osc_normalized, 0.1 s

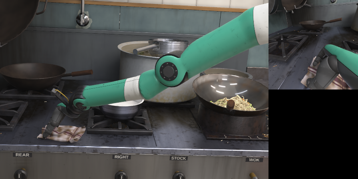R 920 171 819, 40 38 -83, 70 -72 1, 32, tips 23 21 153, 22 92 154, 8 54 84. Camera -270 1067 1442, 62 -73 -29, -75 -66 6

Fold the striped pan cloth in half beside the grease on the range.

[0.000, 0.000, 0.000, 0.000, 0.000, 0.000, 0.48, -0.006, -0.007, 0.002, -0.006, 0.008, 0.006, 0.000, 0.002, 0.014]
